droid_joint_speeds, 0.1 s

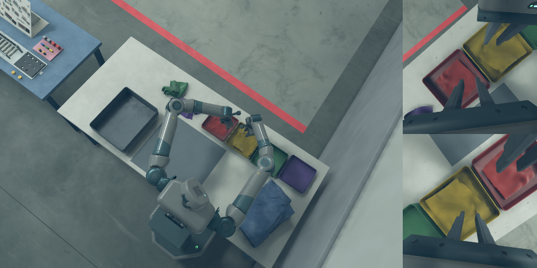R joints 93 4 -111 52 108 -74 -91, 753 -17 878, -2 4 -100, 70 71 2, 32. L joints 100 27 -111 88 96 -67 27, 699 128 918, 12 -7 -99, -53 -85 0, 35. Torso joints 694. Base. Camera -127 -116 2976, 30 16 -94, 58 -81 5

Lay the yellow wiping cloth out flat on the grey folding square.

[-0.04, -0.10, 0.00, -0.15, -0.02, -0.06, -0.07, 0.75, 0.00, 0.00, 0.00, 0.00, 0.00, 0.00, 0.00, 0.73, 0.000, 0.000, 0.000, 0.00]
